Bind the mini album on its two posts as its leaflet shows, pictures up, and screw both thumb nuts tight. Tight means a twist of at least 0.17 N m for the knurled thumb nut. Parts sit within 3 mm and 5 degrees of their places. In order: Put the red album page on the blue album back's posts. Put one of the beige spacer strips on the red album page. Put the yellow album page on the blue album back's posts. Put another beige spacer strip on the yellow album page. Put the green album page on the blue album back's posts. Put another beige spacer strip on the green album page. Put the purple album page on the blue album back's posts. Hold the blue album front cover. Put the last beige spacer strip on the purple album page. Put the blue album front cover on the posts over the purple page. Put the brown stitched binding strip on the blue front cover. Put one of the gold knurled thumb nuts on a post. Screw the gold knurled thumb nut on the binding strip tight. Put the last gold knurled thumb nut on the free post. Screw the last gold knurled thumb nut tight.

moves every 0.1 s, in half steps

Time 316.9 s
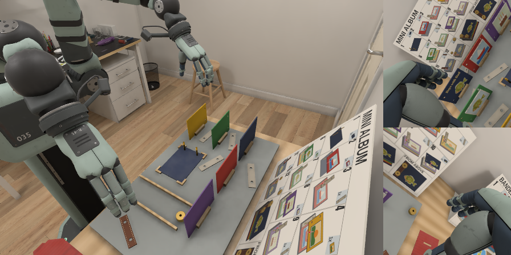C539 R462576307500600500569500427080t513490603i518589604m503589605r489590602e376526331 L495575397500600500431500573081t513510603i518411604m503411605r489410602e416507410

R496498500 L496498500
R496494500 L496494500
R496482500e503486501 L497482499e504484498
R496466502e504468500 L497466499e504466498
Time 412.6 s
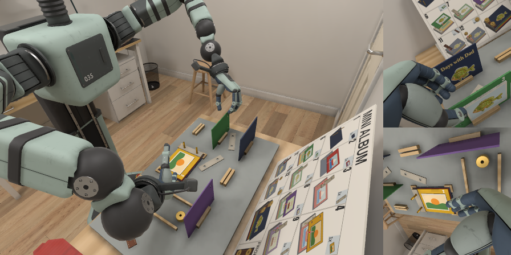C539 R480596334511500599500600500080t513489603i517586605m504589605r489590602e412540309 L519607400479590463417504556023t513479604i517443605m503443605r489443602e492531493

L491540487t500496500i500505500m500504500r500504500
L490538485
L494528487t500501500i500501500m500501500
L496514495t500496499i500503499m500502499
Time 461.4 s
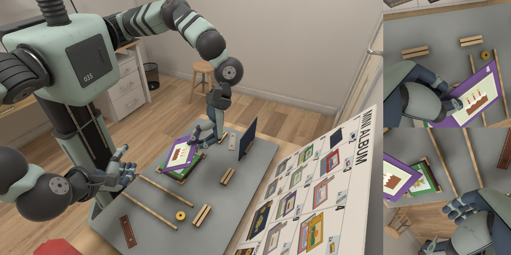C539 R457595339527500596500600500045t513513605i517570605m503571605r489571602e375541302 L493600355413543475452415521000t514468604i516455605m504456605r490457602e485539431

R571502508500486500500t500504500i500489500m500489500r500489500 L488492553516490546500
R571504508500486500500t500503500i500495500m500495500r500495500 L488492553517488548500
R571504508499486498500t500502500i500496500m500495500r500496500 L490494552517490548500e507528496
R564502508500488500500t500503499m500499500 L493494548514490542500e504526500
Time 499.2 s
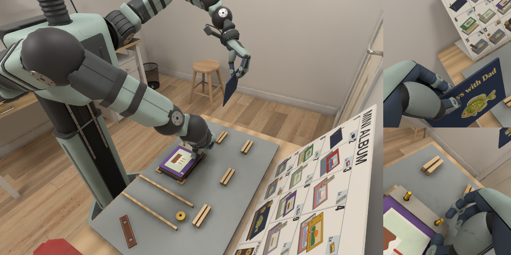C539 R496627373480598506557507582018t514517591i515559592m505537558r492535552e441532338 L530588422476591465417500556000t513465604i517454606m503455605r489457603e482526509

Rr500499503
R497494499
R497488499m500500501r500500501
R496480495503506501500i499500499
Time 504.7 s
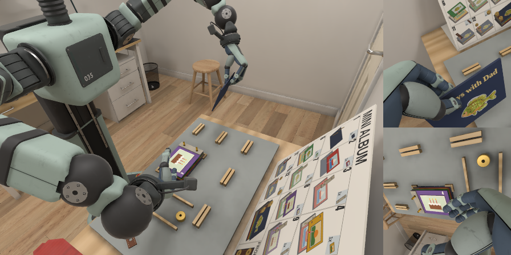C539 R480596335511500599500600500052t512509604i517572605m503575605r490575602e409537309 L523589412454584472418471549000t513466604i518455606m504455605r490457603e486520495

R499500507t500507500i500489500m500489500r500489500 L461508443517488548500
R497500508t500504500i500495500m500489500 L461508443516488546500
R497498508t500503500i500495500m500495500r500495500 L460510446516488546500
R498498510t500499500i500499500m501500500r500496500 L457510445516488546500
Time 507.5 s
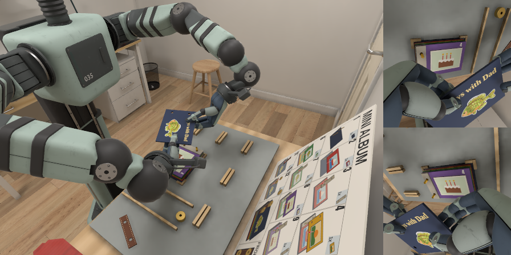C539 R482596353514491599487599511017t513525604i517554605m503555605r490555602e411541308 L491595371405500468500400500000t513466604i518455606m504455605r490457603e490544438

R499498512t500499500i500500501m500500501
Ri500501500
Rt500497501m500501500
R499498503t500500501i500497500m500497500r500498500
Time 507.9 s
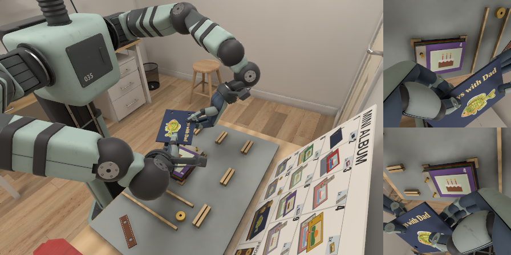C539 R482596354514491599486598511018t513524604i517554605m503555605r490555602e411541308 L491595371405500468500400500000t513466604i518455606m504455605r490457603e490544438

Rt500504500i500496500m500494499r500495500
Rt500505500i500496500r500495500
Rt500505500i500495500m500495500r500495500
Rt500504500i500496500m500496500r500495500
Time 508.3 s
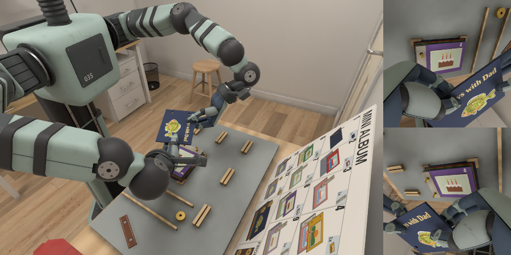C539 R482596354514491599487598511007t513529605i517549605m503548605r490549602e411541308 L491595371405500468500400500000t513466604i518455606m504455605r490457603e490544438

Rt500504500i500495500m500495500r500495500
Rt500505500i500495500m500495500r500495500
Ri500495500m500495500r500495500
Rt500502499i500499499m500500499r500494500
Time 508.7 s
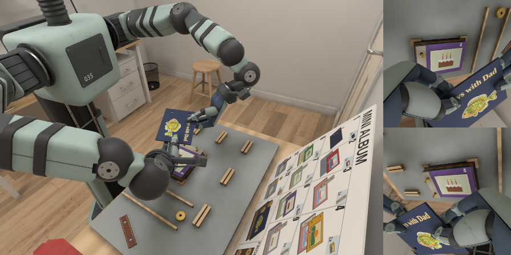C539 R482596354514491599487598511000t513531605i517544606m503544606r489544603e411541308 L491595371405500468500400500000t513466604i518455606m504455605r490457603e490544438

Rt501507497i500498498m500499498r500496500
Rt501512495i500496497m500499498r500498499
Rt501512495m500498499r500497499
Rt501511496i500495498
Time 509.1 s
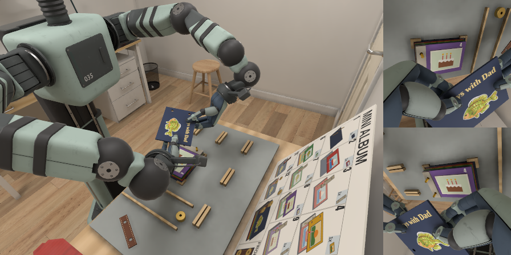C539 R482596354514491599487598511000t513533604i518545605m503544604r489542603e411541308 L491595371405500468500400500000t514465604i518454606m504456605r490458602e490544438

Rr501497499
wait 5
R500498504
hold
hold
hold
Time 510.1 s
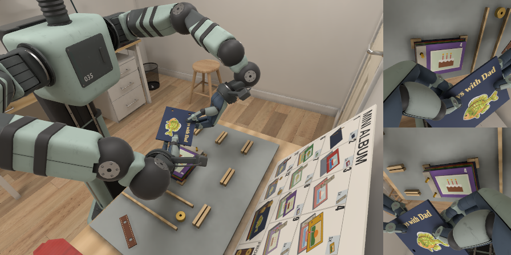C539 R482596354514491599487598511000t513533604i518545605m503544604r489542603e411541308 L491595371405500468500400500000t514465604i518454606m504456605r490458602e490544438

Lt500492497i499507497m500501499r500501500
Lt501500500i500501500m500501500r500501500
Lt500501500i500499500m500499500r500499500
hold
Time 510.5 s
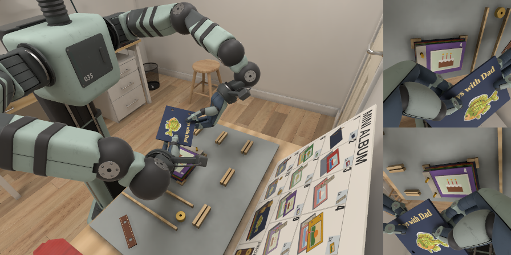C539 R482596354514491599487598511000t513533604i518545605m503544604r490541603e411541308 L491595371405500468500400500001t514467604i518452606m504455605r490458602e490544438

Lt500501500i500499500m500498500r500498500
Lr500498500
Lt500505500i500495499m500495500r500494500
Rt500510496m500498499r500497498 Lt499508500i500491499m500492500r500492499
Lt499508500i500493499m500492500r500489500
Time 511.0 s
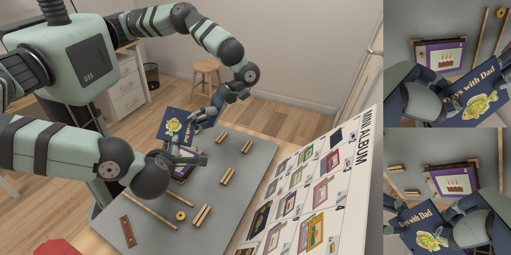C539 R482596354514491599487598511000t513533604i518545605m503544604r489541602e411541308 L491595371405500468500400500010t513471604i518448605m504450605r490452602e490544438

hold
Lm499498500
hold
L500500504t500503500i500498500m500497500r500497500
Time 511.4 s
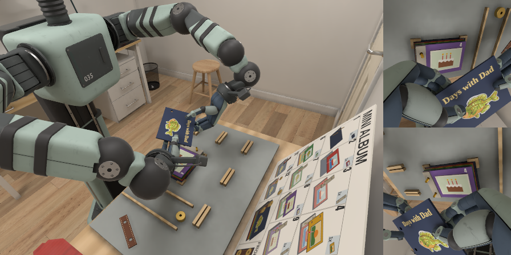C539 R482596354514491599487598511000t513533604i518545605m503543604r489540602e411541308 L491595371405500468500400500019t513476604i518444605m503445605r490444602e490544438

L506500508t500506500i500496500m500495500r499495500
R497498504 L513498514498500496500i500496500m500495500
R497500504497502499500 L523496520496500493500
R493502504495506498500 L535492530495504485500r500499500
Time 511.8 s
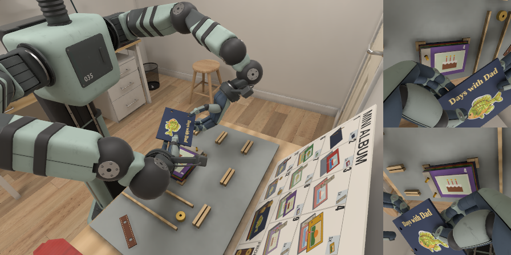C539 R482596354514491599487599511000t513533604i518545605m503543604r489540602e411541308 L495595373405502468498400501029t513482604i518440605m503440605r489439602e490543439

R489504505489512496500 L543486541491506473500
R486510507481518494500 L543480552486510462500
R482516509476524492500 L541476565482512451500
R478518511471528490500 L540474572481514443500
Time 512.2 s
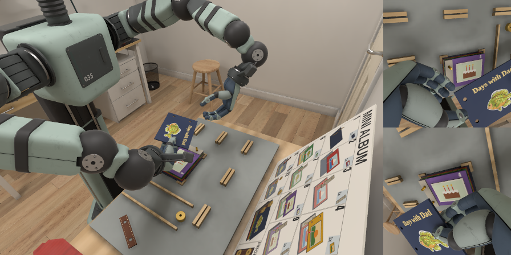C539 R480599355526502596492600500000t513533604i518545605m503543604r489540602e403540305 L504592383406524474473404511030t513482604i518439605m503439605r489439602e492533448

R478520511469532491500t499510496 L542474575479514439500
R478524511469532491500 L542476575479516439500e495452598
R480530510471528492500 L542476577479516439500
R486530507477522494500 L542476577479516439500
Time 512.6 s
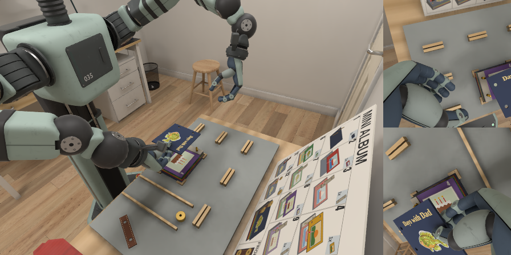C539 R477605356547520586496598480000t513533604i518545605m503543604r489540602e394539303 L514588398422558476437428530030t513482604i518439605m503439605r489439602e491521470

R489530505485514496500 L540478576479514439500
R493526504490508498500e506514499 L539478574479514439500
R496518502 L539478570480516441500
R498512501497502499500 L536484565482514444500
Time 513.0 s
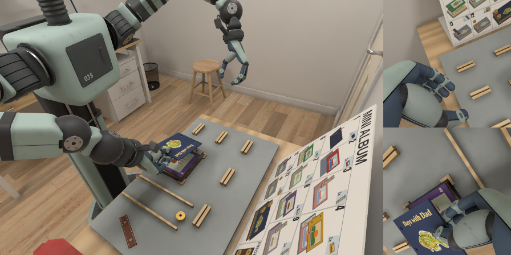C539 R475611357554526580496596472000t513533604i518545605m503543604r489540602e393541303 L524585414451583472418468547030t513482604i518439605m503439605r489439602e485518494

L527494556483512452500
L519504542486510462500
L511510528490506471500
L504514513494504483500
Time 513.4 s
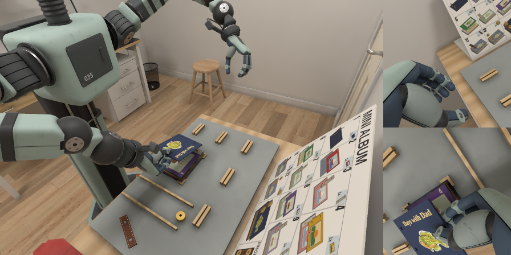C539 R476612357554526580496596471000t513533604i518545605m503543604r489540602e394541303 L530585423475590466416497555030t513482604i518439605m503439605r489439602e481523508

L499514503
L496512497
L496504497500500500500
R498498501
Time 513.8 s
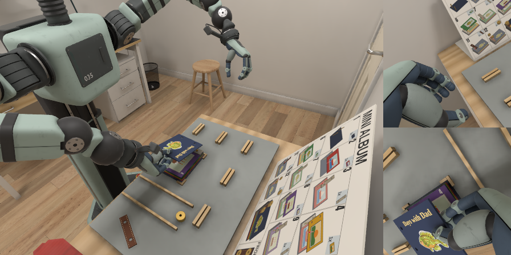C539 R476612357554526580496596471000t513533604i518545605m503543604r489540602e394541303 L530588422477591465417500556030t513482604i518439605m503439605r489439602e481524509

hold
hold
R500506500498500496500
R501514502499500494500t498510497m501498499
R501520502498500492500
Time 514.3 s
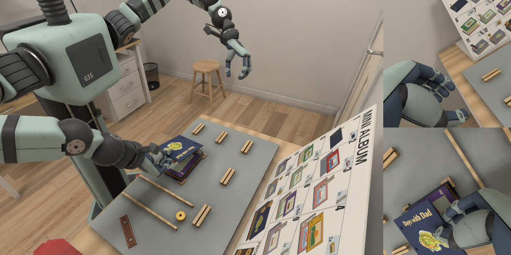C539 R476613357554526580498596471000t513533604i518545605m503543604r489540602e394542303 L530588423477591465417500556030t513482604i518439605m503439605r489439602e481524509

R503518501498500492500
R500514500499500494500
R498510501
R497506499
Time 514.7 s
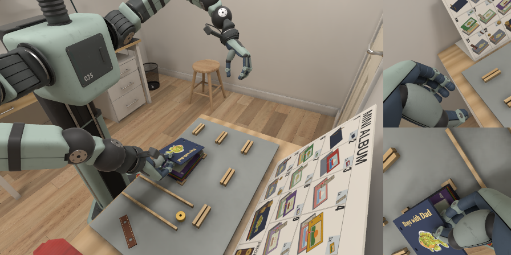C539 R477616357555524580502595470000t513533604i518545605m504543604r489540602e394544302 L530588422477591465417500556030t513482604i518439605m503439605r489439602e481524509

R496504497
R496502495
R496502495
R496504497
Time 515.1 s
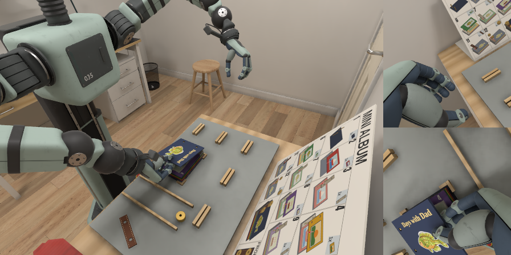C539 R476617356556524580502595470000t513533604i518545605m504543604r489540602e394545302 L530588422477591465417500556030t513482604i518439605m503439605r489439602e481524509

R497506499
R498506501
R498506501
R498504501
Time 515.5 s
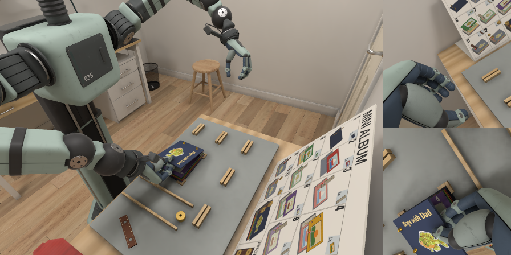C539 R476619356556524580502595470000t513533604i518545605m504543604r489540602e394545302 L530588422477591465417500556030t513482604i518439605m503439605r489439602e481524509

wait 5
R497498499
hold
hold
hold
R498498501498500501500t500505498i499497499m500499499r501499500
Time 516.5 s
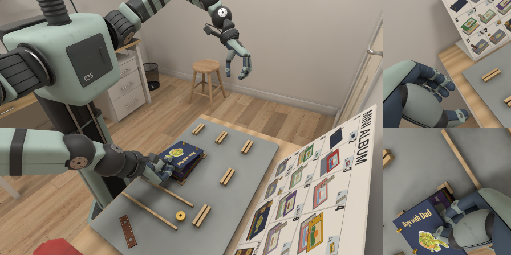C539 R476619356556524580502595470000t513533604i518545605m504543604r489540602e394545302 L530588423477591465417500556030t513482604i518439605m503439605r489439602e481524509

R498496501t501500500i500499500m500499500r500499500
Rt500499500i500501500m500501500r500501500
hold
Rt499500500i500501500m500502500r500502500
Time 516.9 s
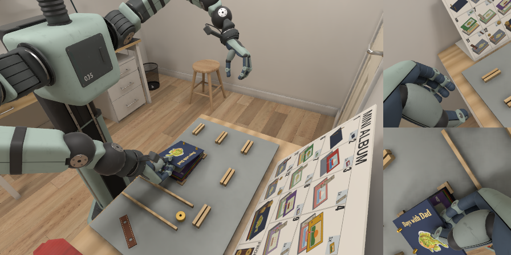C539 R476619356555525580501595470002t513531605i518546605m504544604r489541602e395545302 L530588422477591465417500556030t513482604i518439605m503439605r489439602e481524509

Rt499499500i500502500m500502500r500502500
Rt499496500i500504500m500504500r500504500
Rt500497500
hold
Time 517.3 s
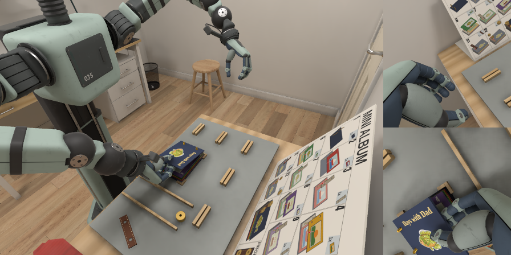C539 R476619356555525580501595470008t512528605i518550605m504548604r489545602e395545302 L530588422477591465417500556030t513482604i518439605m503439605r489439602e481524509

hold
hold
R498498501497502504500
R498498501495502509500
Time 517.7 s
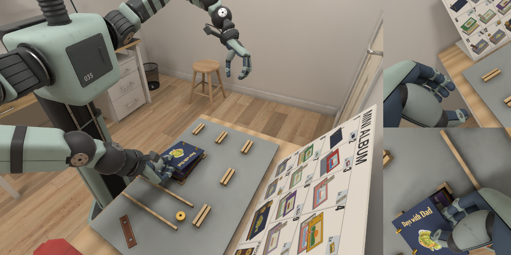C539 R476619356556527579499595468009t513528605i518551605m504548604r489545602e395544302 L530588422477591465417500556030t513482604i518439605m503439605r489439602e481524509

R497498499494502514500
R496498497493504521500i500499500
R496498497487504529500
R496498497482504531500
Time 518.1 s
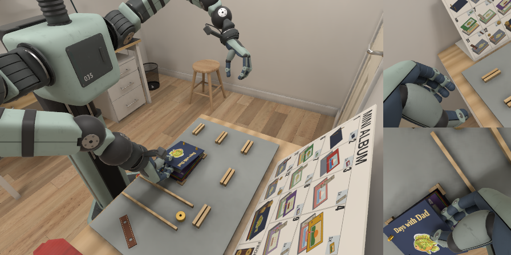C539 R476619355551541575482591462009t513528605i518550605m504549604r489546602e401539305 L530588422477591465417500556030t513482604i518439605m503439605r489439602e481524509

R494500496478504528500
R492500493477504527500
R490500489476504523500
R491502487475500517500
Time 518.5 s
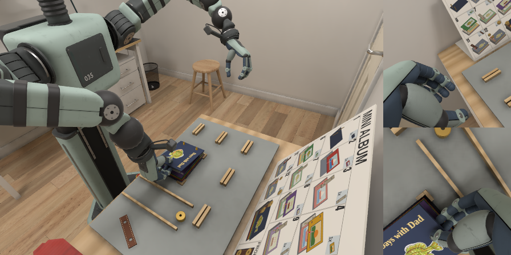C539 R474620353544562565466579449008t513528605i518550605m504549604r489546602e411531311 L530588423477591465417500556030t513482604i518439605m503439605r489439602e481524509

R488498481477494511500
R485496478476488505500
R480494474471478496500i500501500m500502501r500503500
R479494470467464487500t500499500r500506500
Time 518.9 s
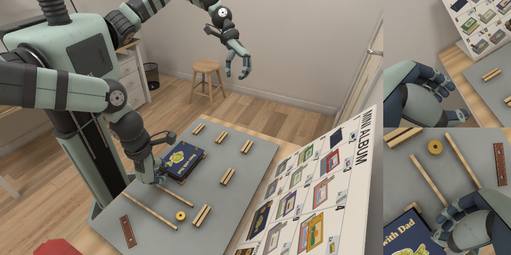C539 R471620348536574556472566430009t513528605i518550605m504549605r489547602e415526315 L530588423477591465417500556030t513482604i518439605m503439605r489439602e481524509

R480494468463452480500m499502501r500506500e483488497
R479494466459444476500i500501500
R478496464458438474500m500501500
R477494462458432474500m500501500
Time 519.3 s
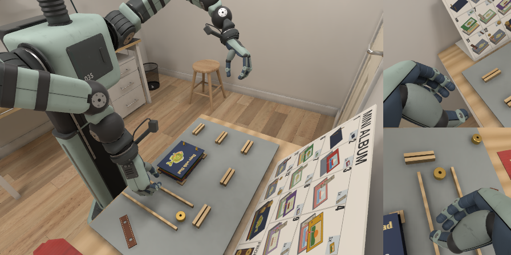C539 R467619340528584546517543411011t513527605i518551605m503551605r489552602e409523314 L530588423477591465417500556030t513482604i518439605m503439605r489439602e481524509

R477494462462432476500
R476496460463430478500
R477498462464430482500
R478498464466428485500e388562462
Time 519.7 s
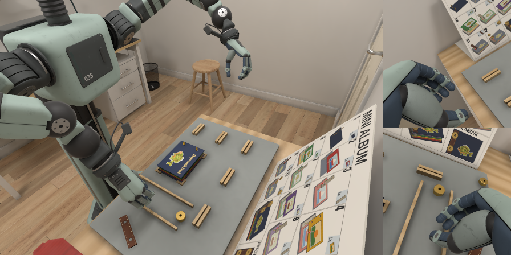C539 R462619332519592534564515425012t513527604i518551605m503552605r489552602e391529306 L530588422477591465417500556030t513482604i518439605m503439605r489439602e481524509

R478498464467424487500e379574471
R480496463468424489500e387576484
R478494464469422491500
R477494467471420494500 L499500503
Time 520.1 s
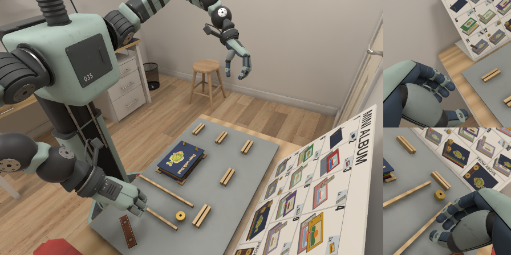C539 R457618324511597521595497469012t513527605i518551605m503552605r489552602e368545302 L530588422477591465417500556030t513482604i518439605m503439605r489439602e481524509

R479494466474420497500
R479496466476420501500
R481500467477426503500
R482504469479430502500
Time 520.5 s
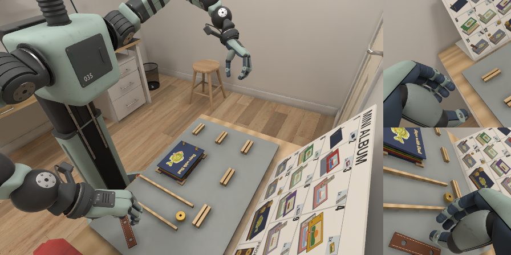C539 R453618316502600508597496525012t513527605i518551605m503552605r489552602e363548303 L530588422477591465417500556030t513482604i518439605m503439605r489439602e481524509

R486510476483446502500
R487516482487460502500
R491518491492476502500
R494514496
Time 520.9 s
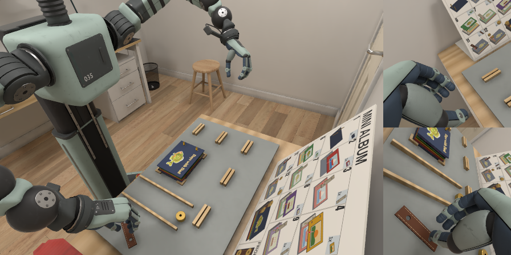C539 R451622312500600500587500549012t513527605i518551605m503552605r489552602e368543302 L530588422477591465417500556030t513482604i518439605m503439605r489439602e481524509

R496508500
R498502501500500500500
hold
hold
Rt500499500i500502500
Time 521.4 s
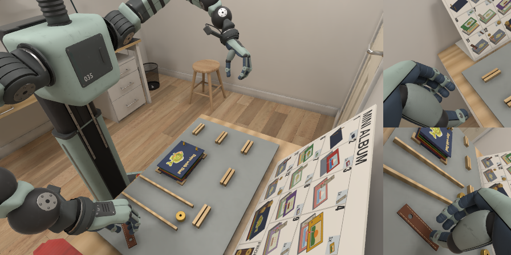C539 R451622312500600500587500549012t513527605i518551605m503552605r489552602e369543302 L530588423477591465417500556030t513482604i518439605m503439605r489439602e481524509

Rt499492501i499510502m500496497r501497499
Rt499479502i497523502m501485481r502486488
Rt500469500i496531499m501486468r502480472
Rt501471497i496526496m501492465r501485463
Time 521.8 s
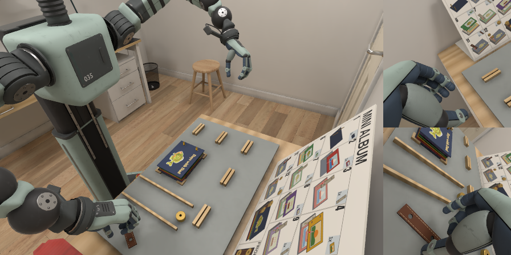C539 R451622312500600500587500549042t512503606i515579606m504536579r491534581e369543302 L530588422477591465417500556030t513482604i518439605m503439605r489439602e481524509

Rm501499479r500497470
Rm501499491r501501485
Rm500500496r501500494
Ri500501500r500500496
